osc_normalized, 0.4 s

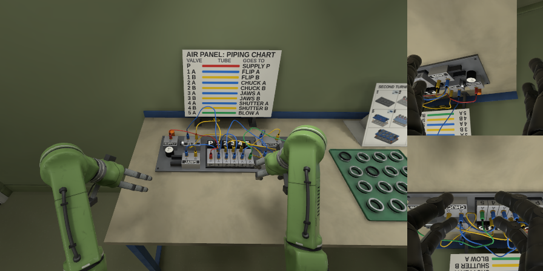R 493 -224 172, 35 1 -94, -2 100 0, 50, tips 18 -33 147, 18 32 147, -18 32 147, -18 -32 147. L 470 253 177, 44 -16 -88, 34 94 0, 126, tips 18 74 147, 18 -74 147, -18 -74 147, -18 74 147. Base. Head 0 46. Camera 113 0 741, 70 0 -72, 0 -100 0

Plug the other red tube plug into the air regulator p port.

[-0.026, -0.259, 0.041, 0.006, -0.045, 0.048, -0.64, 0.000, -0.131, -0.002, 0.000, 0.141, -0.001, 0.000, 0.141, -0.001, 0.000, -0.138, -0.001, 0.000, 0.000, 0.000, 0.000, 0.000, 0.000, -1.00, 0.000, 0.000, 0.000, 0.000, 0.000, 0.000, 0.000, 0.000, 0.000, 0.000, 0.000, 0.000, 0.000, 0.000, 0.000, 0.000, 0.000]
